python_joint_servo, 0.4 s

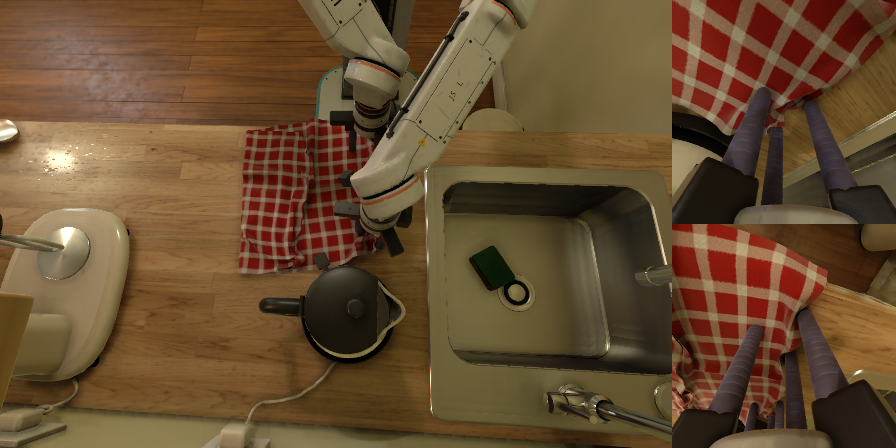R joints 133 5 36 98 -24 -59 5, 578 -24 922, 1 -1 -100, -89 46 -1, 50. L joints 106 -6 41 39 -12 -90 112, 771 -5 923, 0 -1 -100, -82 58 0, 48. Torso joints 706. Camera 963 -43 1601, -29 -6 -96, -5 100 -5
right.servo_j([2.327, 0.085, 0.635, 1.711, -0.420, -1.029, 0.092])
right.gripper.move(0.050)
left.servo_j([1.855, -0.113, 0.720, 0.679, -0.211, -1.564, 1.958])
left.gripper.move(0.048)
torso.move(0.706)

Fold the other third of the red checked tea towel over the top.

right.servo_j([2.330, 0.118, 0.620, 1.729, -0.428, -1.023, 0.068])
right.gripper.move(0.035)
left.servo_j([1.845, -0.146, 0.716, 0.650, -0.203, -1.568, 1.971])
left.gripper.move(0.032)
